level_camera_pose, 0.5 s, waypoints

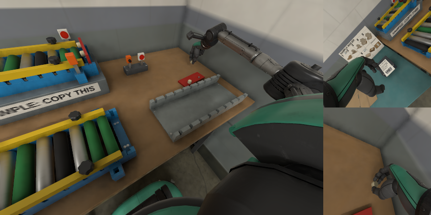R 221 343 664, 0 100 5, -6 -5 100, 13, tips 15 34 124, 23 63 125, 6 62 125, -10 43 56, -22 42 51. L -582 182 -206, 0 100 1, 35 1 -94, 46, tips 15 -16 124, 24 -78 126, 7 -77 125, -10 -40 66, -22 -39 59. Base. Head -32 42. Camera 1245, 7 77 64, 100 -9 0
R555586416500600505494495600013t500500500i500500500m500500500r500500500l500500500 L355546198500600501535501406046t500500500i500500500m500500500r500500500l500500500 B500500500 E500500

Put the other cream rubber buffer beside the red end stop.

R560583396501600504520496598000t501512496i499494498m500493497 Lt500499500l500500499
